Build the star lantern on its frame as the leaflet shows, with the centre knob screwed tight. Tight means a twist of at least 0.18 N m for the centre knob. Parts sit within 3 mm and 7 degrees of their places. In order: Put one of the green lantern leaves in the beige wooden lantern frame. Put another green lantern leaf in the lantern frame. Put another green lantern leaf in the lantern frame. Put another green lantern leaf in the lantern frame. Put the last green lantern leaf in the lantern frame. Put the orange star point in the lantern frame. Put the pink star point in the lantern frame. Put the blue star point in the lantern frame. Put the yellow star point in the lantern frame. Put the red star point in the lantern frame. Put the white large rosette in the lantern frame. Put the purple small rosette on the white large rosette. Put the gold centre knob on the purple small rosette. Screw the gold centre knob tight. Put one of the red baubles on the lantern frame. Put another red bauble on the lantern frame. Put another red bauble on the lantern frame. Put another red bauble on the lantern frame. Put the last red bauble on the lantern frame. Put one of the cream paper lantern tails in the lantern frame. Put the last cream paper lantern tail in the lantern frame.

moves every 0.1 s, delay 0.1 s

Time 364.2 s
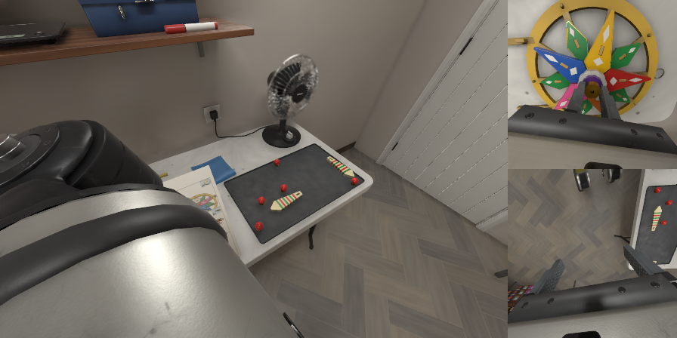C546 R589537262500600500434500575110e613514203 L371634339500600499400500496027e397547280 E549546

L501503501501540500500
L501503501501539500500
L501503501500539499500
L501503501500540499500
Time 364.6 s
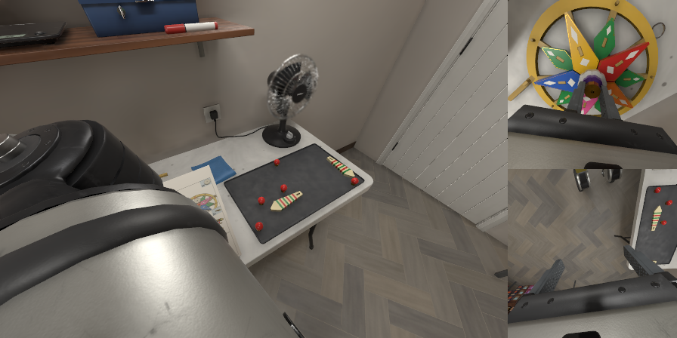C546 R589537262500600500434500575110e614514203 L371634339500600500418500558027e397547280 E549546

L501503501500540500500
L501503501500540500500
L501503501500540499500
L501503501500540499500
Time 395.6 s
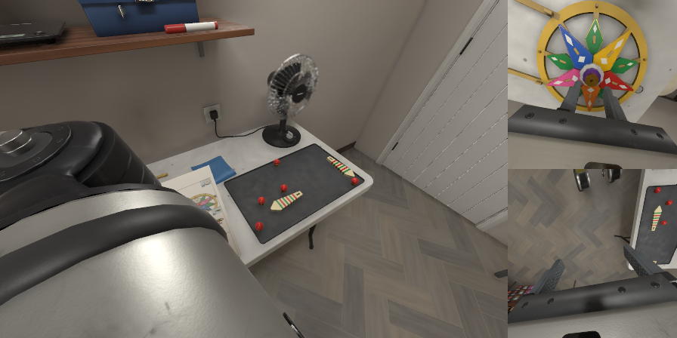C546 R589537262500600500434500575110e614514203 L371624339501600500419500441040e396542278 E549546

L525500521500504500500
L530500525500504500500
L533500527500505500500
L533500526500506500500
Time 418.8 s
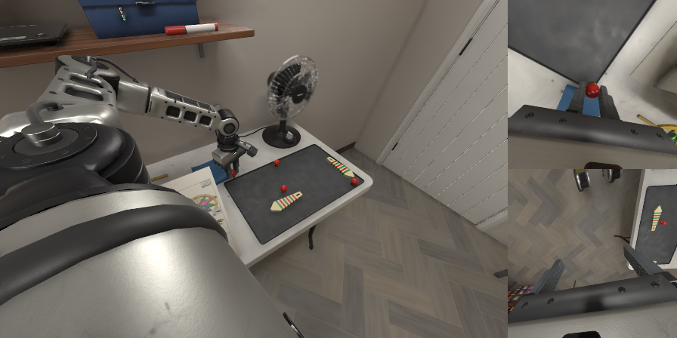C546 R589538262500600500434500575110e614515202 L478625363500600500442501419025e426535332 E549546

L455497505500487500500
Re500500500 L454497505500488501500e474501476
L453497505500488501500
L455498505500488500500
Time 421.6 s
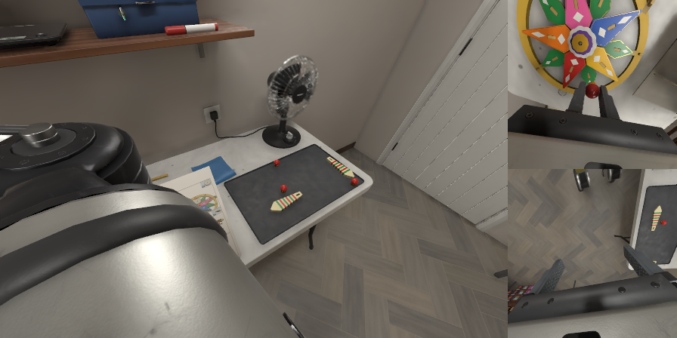C546 R589537262500600500434500575110e614514203 L362627314500600501571500430025e395528268 E549546

L481525472499496500500
L485526482
L491522491
L496512497500500501500
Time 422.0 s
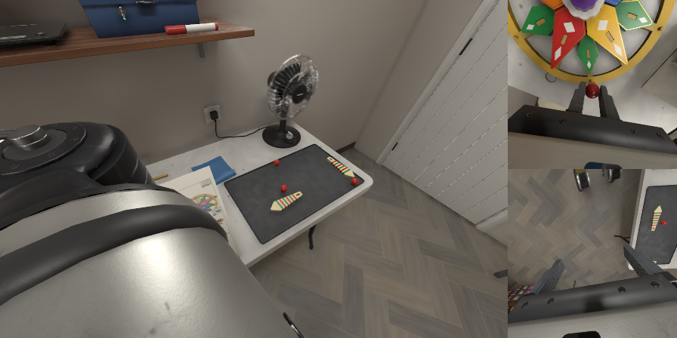C546 R589537262500600500434500575110e614515202 L356637308501600500573499432025e395538267 E549546

hold
L500500500
hold
L500501500
L499503500
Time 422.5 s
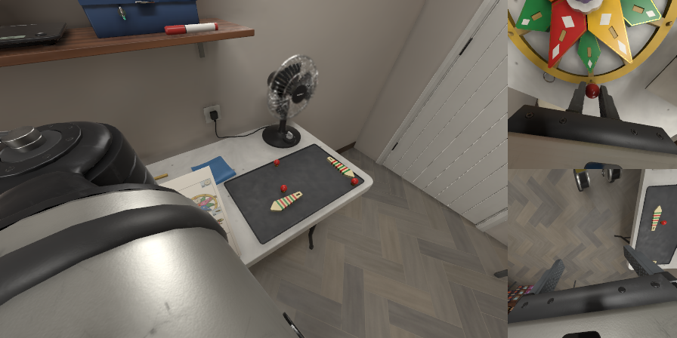C546 R589537262500600500434500575110e614515202 L356638307500600500573500432025e395539267 E549546

L499506501
L500508501
L499507500
hold
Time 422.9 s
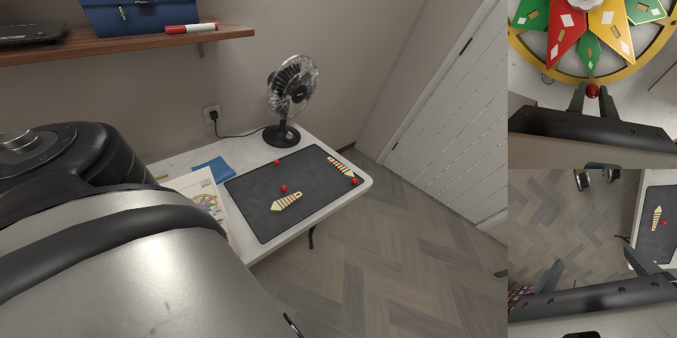C546 R589537262500600500434500575110e614515202 L356642308500600500573500432025e396541268 E549546

L500501500
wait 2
L500501500
hold
L500502501
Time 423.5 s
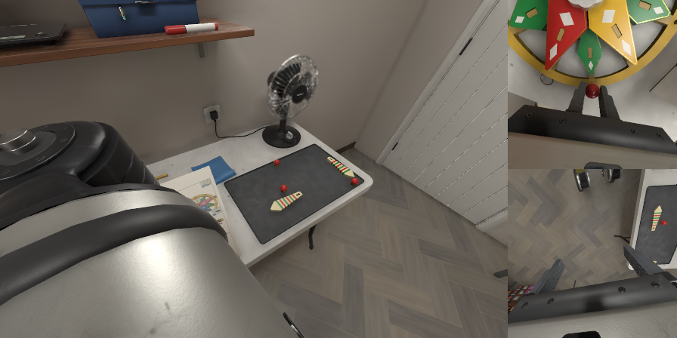C546 R589537262500600500434500575110e614515202 L356642308500600500573500432025e396542268 E549546

L499503501
L499503500
L500502500
L500503500
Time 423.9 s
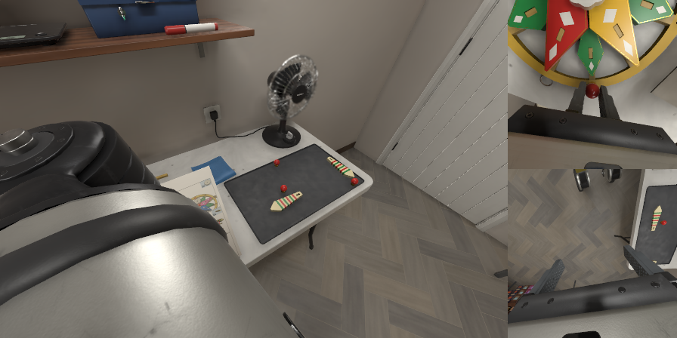C546 R589537262500600500434500575110e614515202 L355643308500600500573500432025e396543268 E549546

L500503500
L500503500
L500503500
L500503500
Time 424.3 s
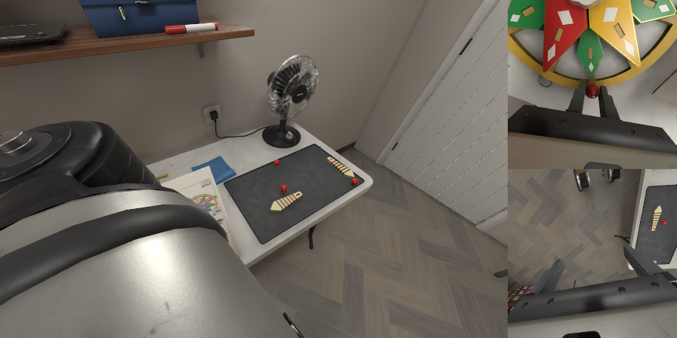C546 R589537262500600500434500575110e614515202 L355644308500600500573500432025e396544269 E549546

L500503499
hold
L500501500
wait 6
L500500500
hold
L499499500
hold
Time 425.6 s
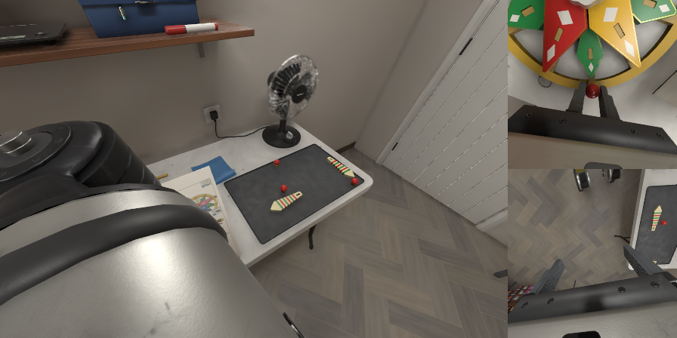C546 R589537262500600500434500575110e614515202 L356644308500600500573500432025e396544268 E549546

L500500500
hold
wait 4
L500500500500500500516
hold
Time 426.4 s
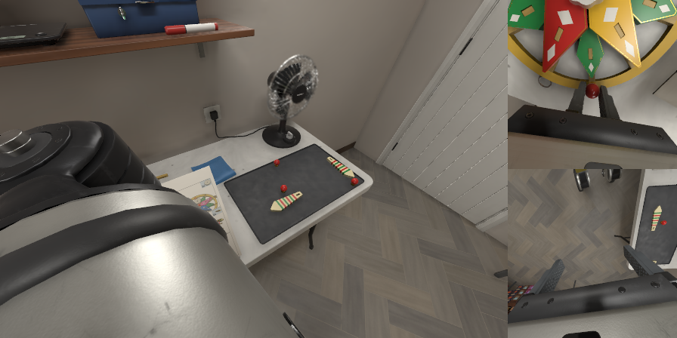C546 R589537262500600500434500575110e614515202 L355644308500600500573500432038e396544268 E549546

hold
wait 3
L500499500
L501495500
L501489499
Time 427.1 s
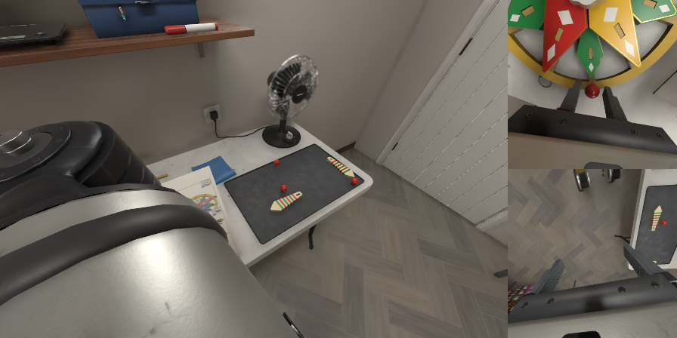C546 R589537262500600500434500575110e614515202 L356643308500600500573500431041e396543268 E549546

L500483499
L499480500
L499483500
L500488500
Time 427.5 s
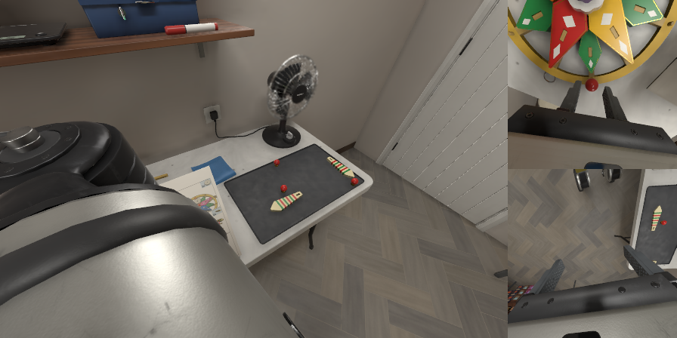C546 R589537262500600500434500575110e614515202 L355636308499600500573500432041e395537266 E549546

hold
hold
L501499501
L504495508500502500500
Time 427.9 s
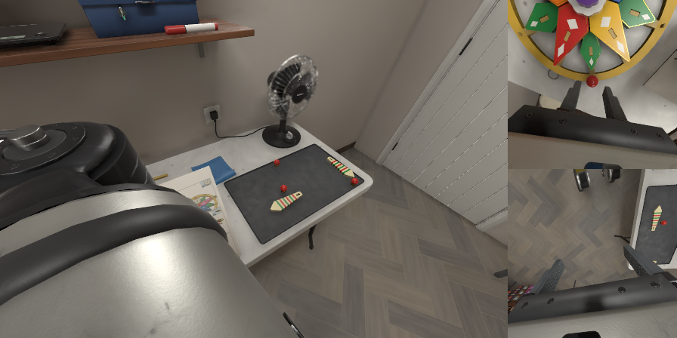C546 R589537262500600500434500575110e614515202 L355634308500600500573500432041e395536266 E549546

L507490516499505500500
L512485525498509501500
L516482531498511502500
L521484534499512502500
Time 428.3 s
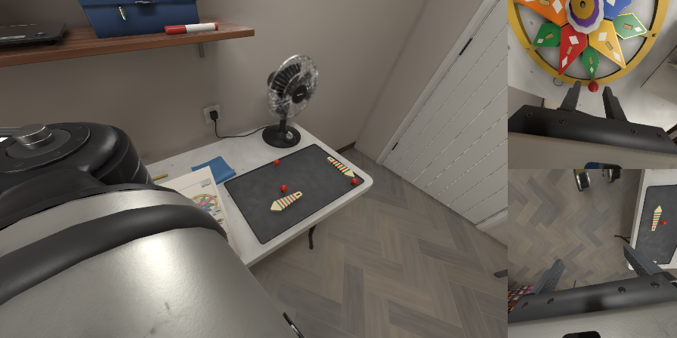C546 R589537262500600500434500575110e614515202 L360629316498600498566500425041e395530271 E549546

L524489534499513502500
L526495535499513502500
L528499535499513503500
L529500533499513503500
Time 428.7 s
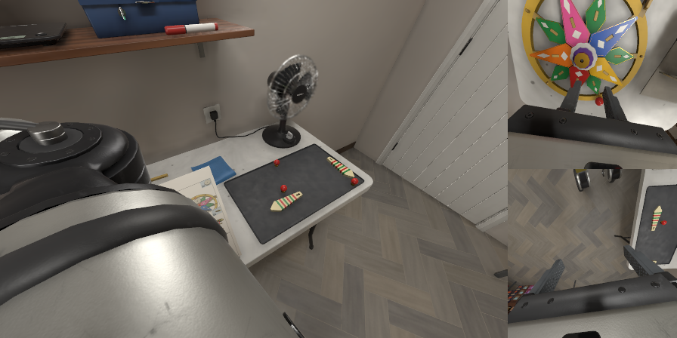C546 R589537262500600500434500575110e614515202 L372625333494600497548501412041e396526281 E549546

L529500532500513502500
L531500531500512502500
L532500530499512503500
L533500530499512503500
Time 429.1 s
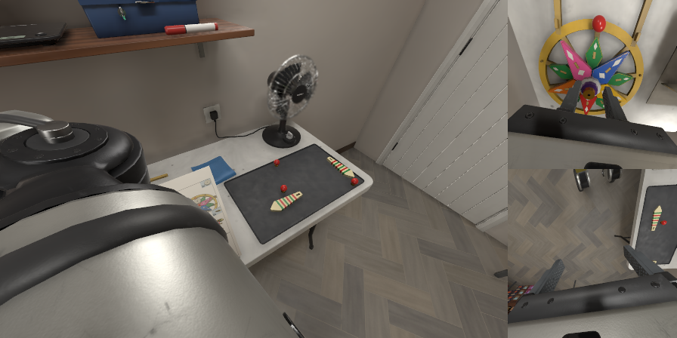C546 R589537262500600500434500575110e614515202 L385625347489599498530501405041e399524293 E549546

L534500529499512503500
L535500526499512503500
L536501522499513502500
L538501518499513502500
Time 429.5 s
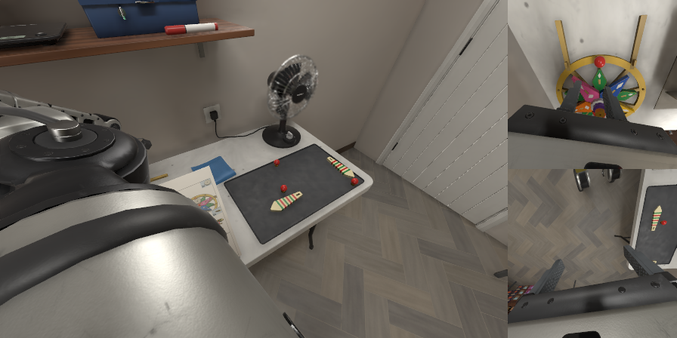C546 R589537262500600500434500575110e614515202 L401625358485599499512501401041e403524304 E549546

L541501516499513502500
L542500515499513503500
L541500514500513503500e510508518
L542499514500513502500e510509516
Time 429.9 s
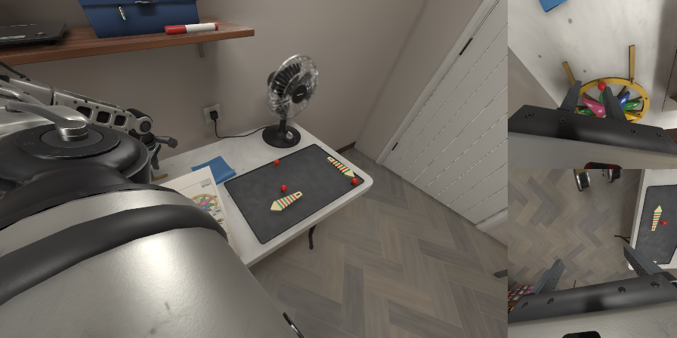C546 R589537262500600500434500575110e614515202 L417625364481598501494499400041e407526312 E549546

L543499514501512502500
L542499513501512503500
L541499511501512503500
L543500510501512502500
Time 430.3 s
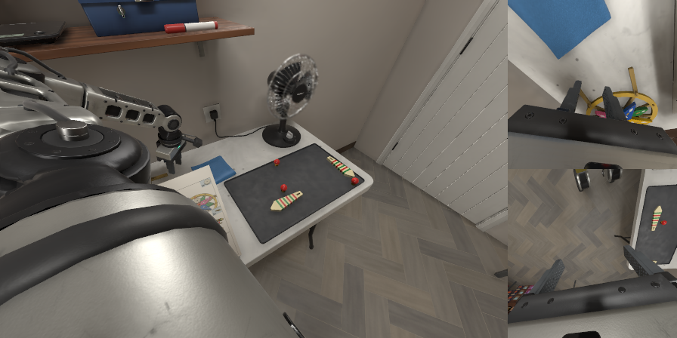C546 R589537262500600500434500575110e614514203 L437624370477597506473500404041e413529320 E549546

L544500510501512502500
L545501510501513503500
L545501509502513503500
L545500506502512502500
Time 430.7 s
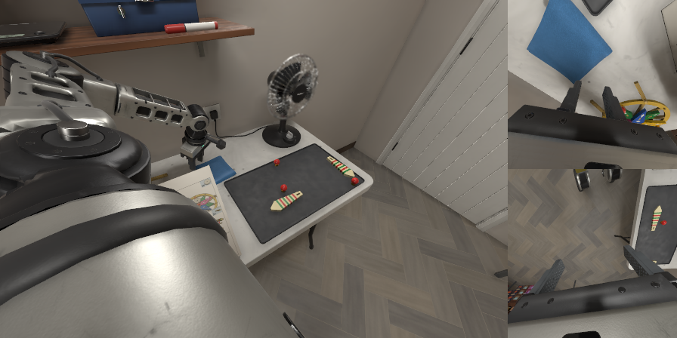C546 R589537262500600500434500575110e614514203 L457624374475596513455500410041e422534329 E549546

L545499502501512502500
L545500500501513502500e526507517
L545501500501514502500e527506516
L544501498502515502500e526506514
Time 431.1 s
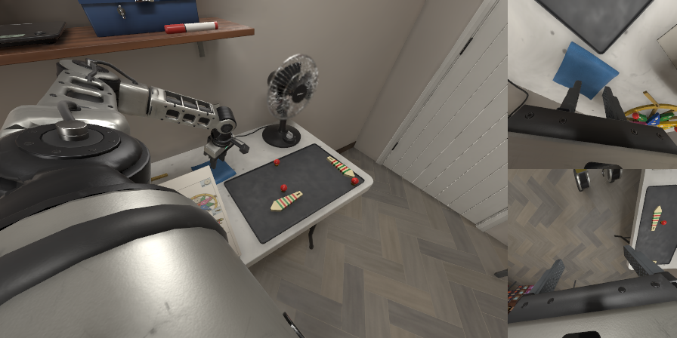C546 R589538262500600500434500575110e614515202 L477626375475595519439500421041e433539336 E549546

L544501496502515502500
L544501494502515501500
L543502494503515501500
L543503492503515502500
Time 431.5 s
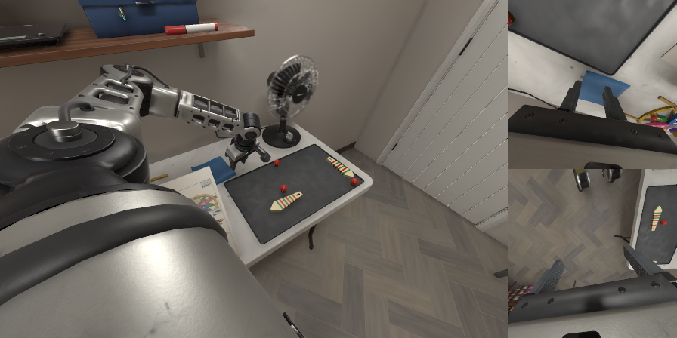C546 R589538262500600500434500575110e614515202 L496626373479594528422501437041e445542341 E549546

L543504489503515502500
L543505487503514502500e534506507
L544505486503512502500
L543505486502510501500
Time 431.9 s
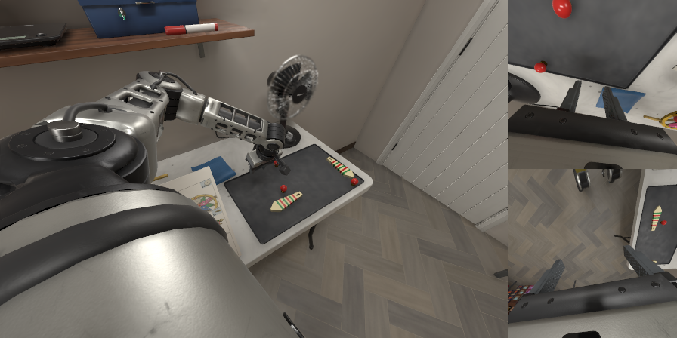C546 R589538262500600500434500575110e614515202 L513628368482592535412501453041e460545344 E549546

L541507484502508501500
L538511484501505501500
L534516483
L524518486500501500500e527511495
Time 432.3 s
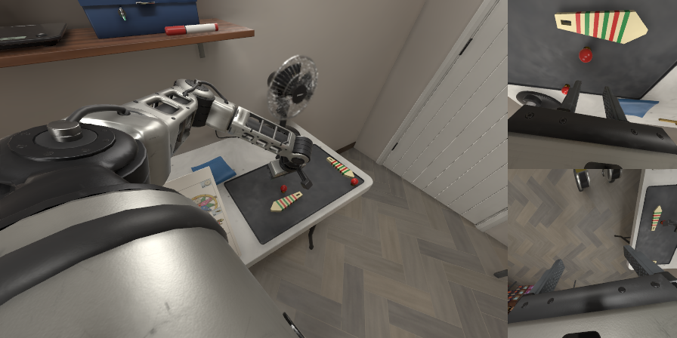C546 R589538262500600500434500575110e614515202 L532633360483591539408499462041e476551343 E549546

L514516490e518508496
L506510495
hold
L500500500500500499500
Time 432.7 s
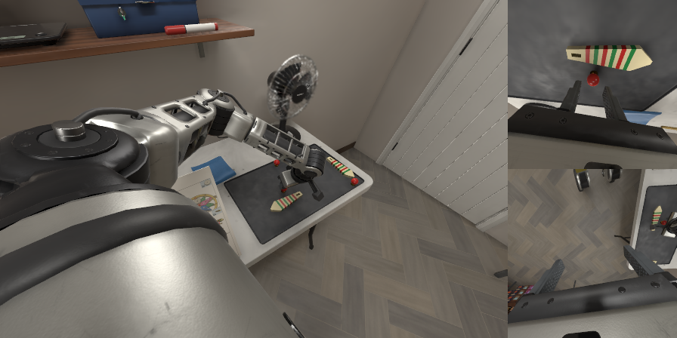C546 R589537262500600500434500575110e614515202 L535637357484591539407500462041e481553342 E549546

hold
hold
L500502500
L499504500
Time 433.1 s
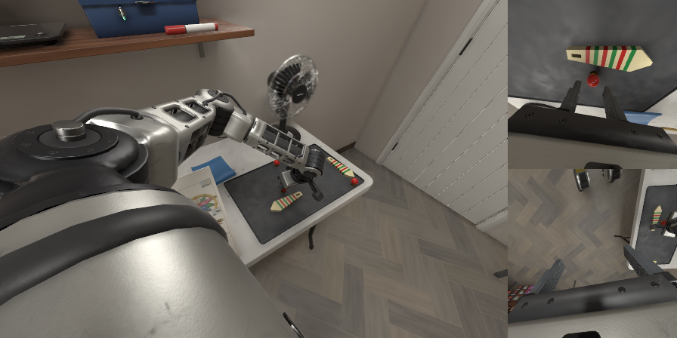C546 R589537262500600500434500575110e614515202 L535637357484591539407500462041e481553342 E549546

L499505500
L500505501
L500506501
L499506502
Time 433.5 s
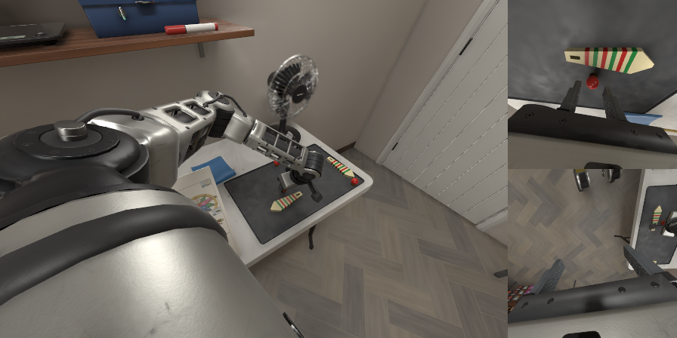C546 R589537262500600500434500575110e614515202 L535639358485591539407500462041e481555342 E549546

L499505503
L499505503
L499505502
L499505502
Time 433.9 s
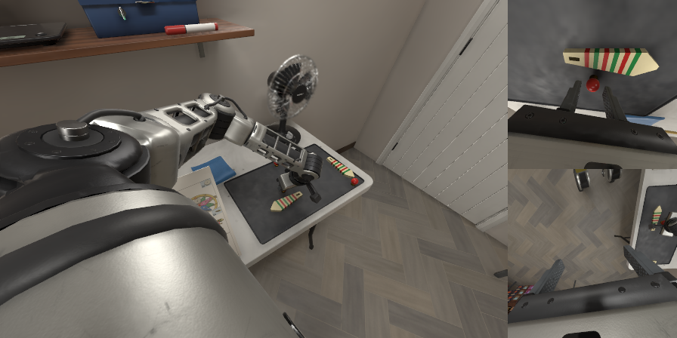C546 R589537262500600500434500575110e614515202 L535642359484591539407500462041e481556341 E549546

L498505502
L498505502
L498505502
L499505501
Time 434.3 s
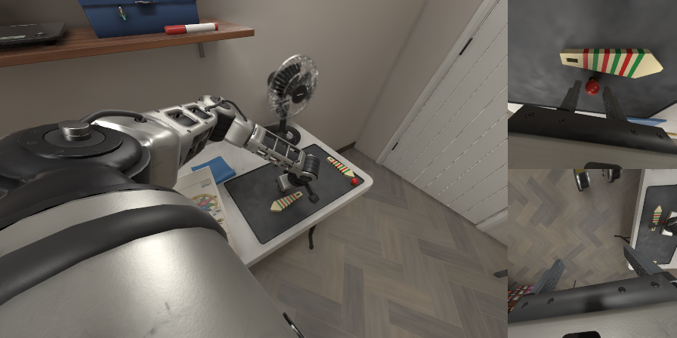C546 R589537262500600500434500575110e614515202 L534644360484591539407500462041e481557341 E549546

L499504501
L500503501
L500502501
hold
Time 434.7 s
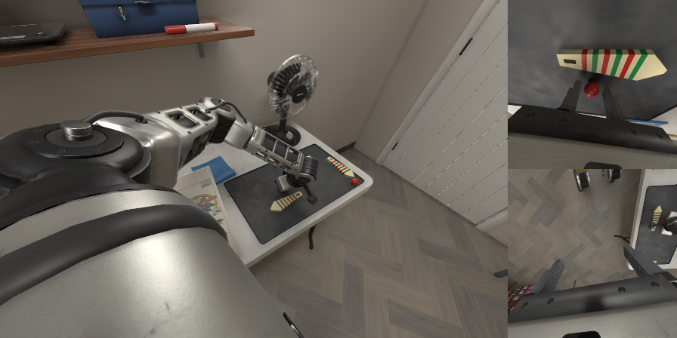C546 R589537262500600500434500575110e614515202 L534646360484591539407500462041e481557341 E549546

hold
L500500501
L500500502500500500460
hold
hold
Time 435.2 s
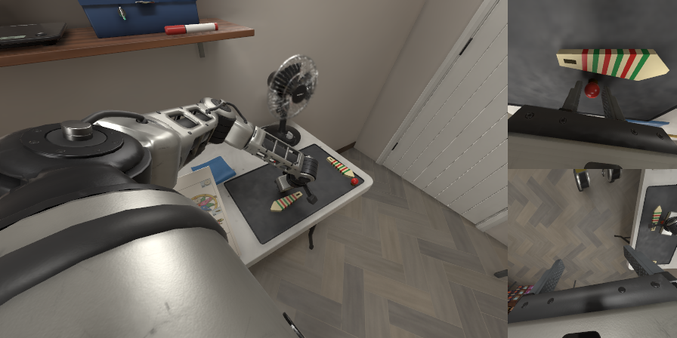C546 R589537262500600500434500575110e614515202 L534646361484591539407500462025e481557341 E549546

hold
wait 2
L500489500
L499478500
L497467501e490481507
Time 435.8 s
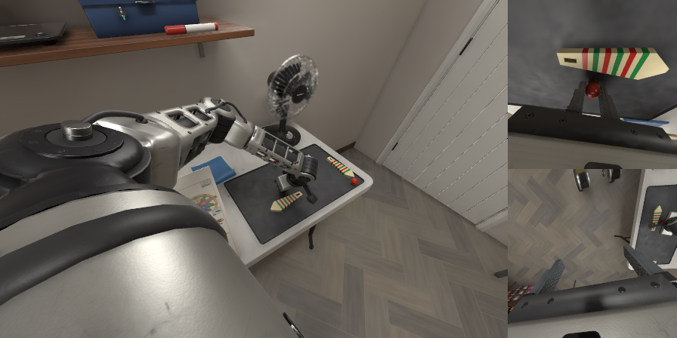C546 R589538262500600500434500575110e614515202 L534641361485591539407501463025e479555342 E549546

L493463504e487478508
L481471512500498500500
L469484519500496501500
L462491522500496501500
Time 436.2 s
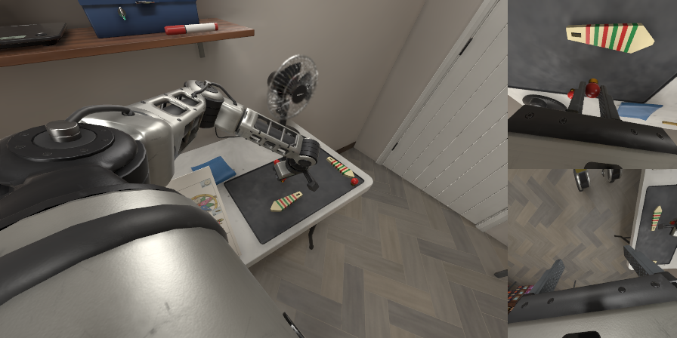C546 R589537262500600500434500575110e614515203 L528629364484591539408501461025e470548345 E549546

L460494521500497500500
L459497520500497500500
L458498519500496500500
L458497517500496500500e469490495
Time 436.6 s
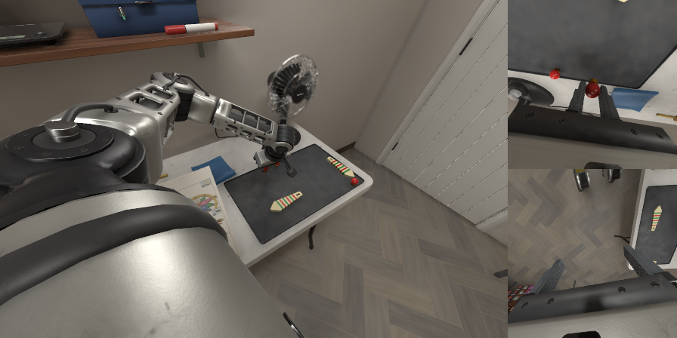C546 R589537262500600500434500575110e614515202 L508627374481591538411500455025e455544343 E549546

L457496515500496500500e469489493
L457496511500496500500
L457497507500496500500
L456499502500496500500
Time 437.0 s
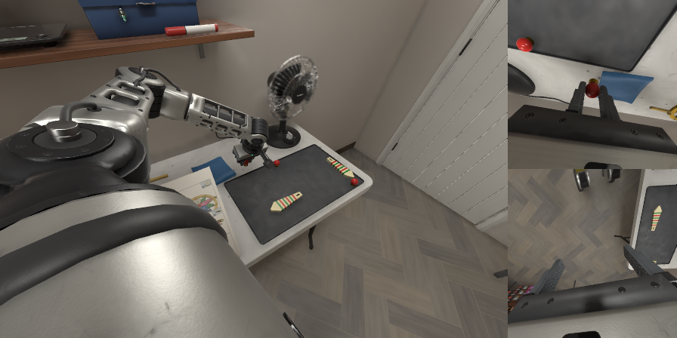C546 R589538262500600500434500575110e614515202 L489626379479591537413501450025e441541340 E549546

L454500500500496501500
L453499498500497501500
L453498498500497500500
L453497498500496500500
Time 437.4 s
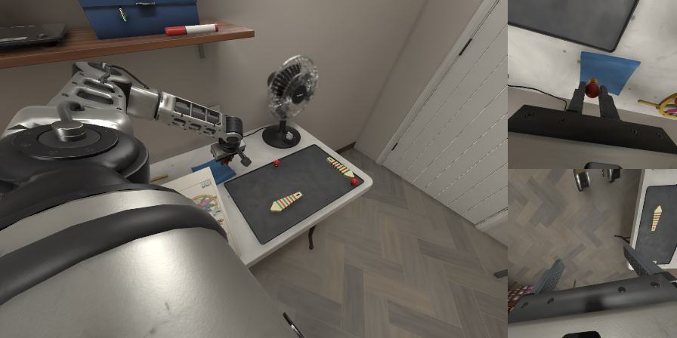C546 R589538262500600500434500575110e614515202 L469625379477591536416500446025e427536333 E549546

L454497497500496500500
L454498498500496500500e475492478
L454498499500496500500e477493479
L455498497500497500500e480492479
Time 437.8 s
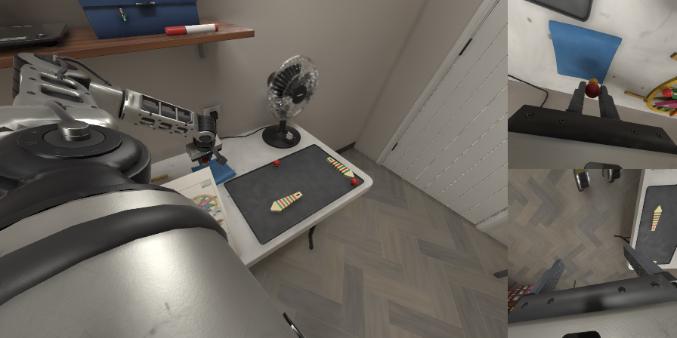C546 R589537262500600500434500575110e614514203 L448623378475591534420500441025e416531323 E549546

L457497496500497500500e481490479
L457498496500496500500
L457498497500496500500
L456500496500496500500
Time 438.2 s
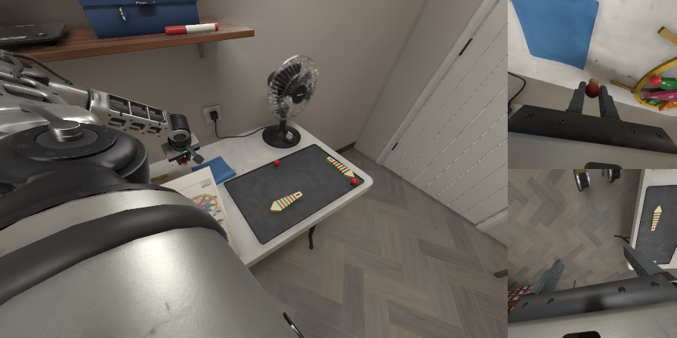C546 R589538262500600500434500575110e614515202 L429623377473591533423501436025e409528315 E549546

L457500494500496500500
L457500493500496500500
L456500492500497501500
L455500490500497500500
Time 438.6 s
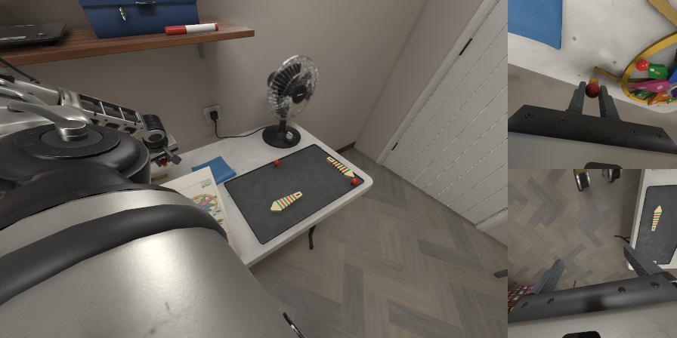C546 R589538262500600500434500575110e614515202 L410623374471591531426500432025e405524308 E549546

L454500488500496500500e492495483
L455501487500496500500e493497485
L458501487500496500500e495497488
L458502485500496500500e496496490
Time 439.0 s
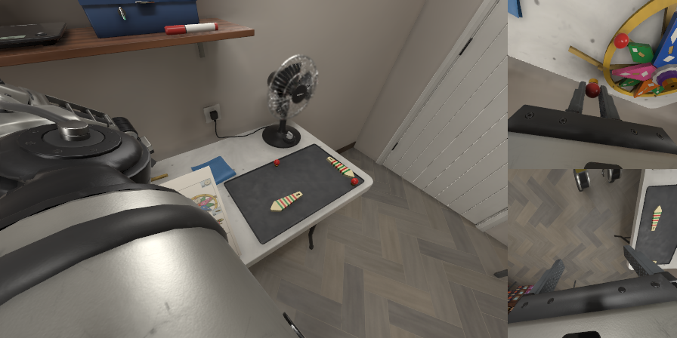C546 R589538262500600500434500575110e614515202 L393623369470591530430501429025e402522302 E549546

L456502483500497500500e496498490
L456501483500497500500e496499490
L458501484500496501500e496502491
L458500485500496501500e496505490
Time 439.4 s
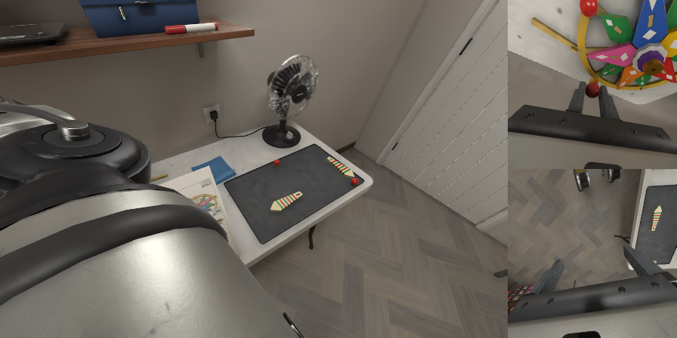C546 R589538262500600500434500575110e614515202 L374624362469591528434501425025e400522297 E549546

L457499485500497500500
L459501483500496500500
L460504480500496500500
L461506478500496500500
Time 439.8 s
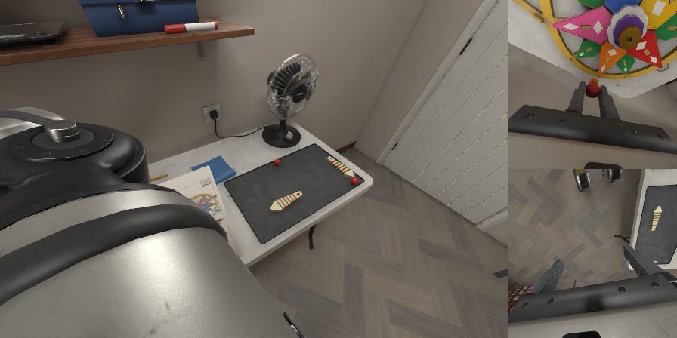C546 R589537262500600500434500575110e614514203 L354624354467591526439501421025e398527291 E549546

L461508476499496500500
L463515480499497501500
L467523487500498501500
L479525494
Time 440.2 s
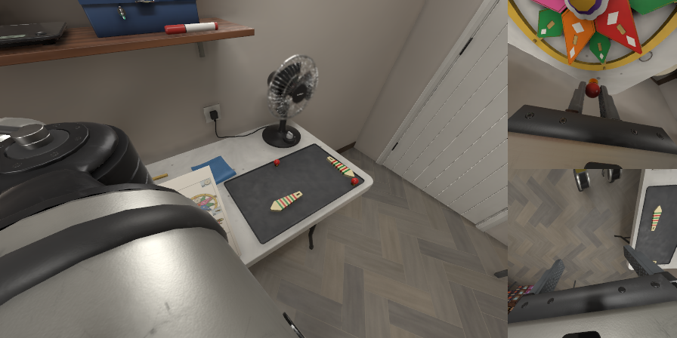C546 R589537262500600500434500575110e614515203 L338631345466591524443500418025e397542287 E549546

L491522498e508533504
L497512500
hold
hold
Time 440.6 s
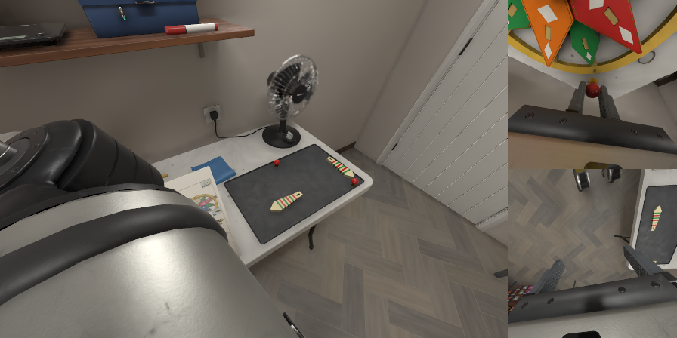C546 R589538262500600500434500575110e614515202 L335638345465591524443500418025e400551288 E549546

hold
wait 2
L502504500
L504509499
L503511499e503511498
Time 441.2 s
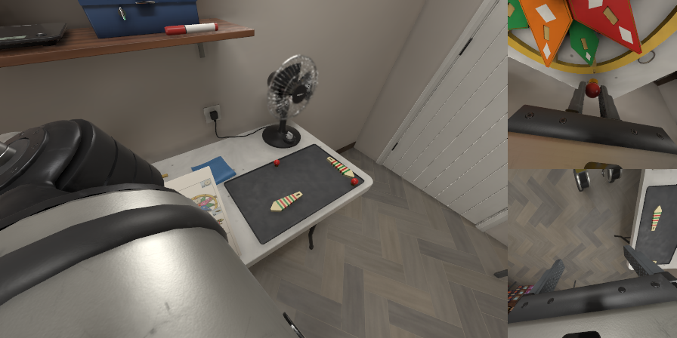C546 R589538262500600500434500575110e614515202 L336639345465590524443500418025e400552288 E549546

L503509499500500499500e503512499
L501506499e502507500
Le501502500
L500500501
